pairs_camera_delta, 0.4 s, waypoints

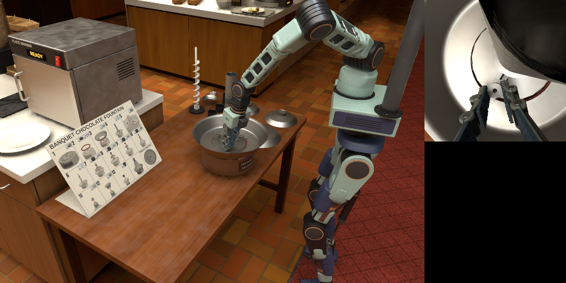R 69 10 1422, -15 72 67, 78 -33 53, 23. Base. Camera 923, 1 -84 -54

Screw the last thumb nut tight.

position x=-2 y=+0 z=+0 rotation rx=-0.2 ry=+21.4 rz=+13.6 grip=-6
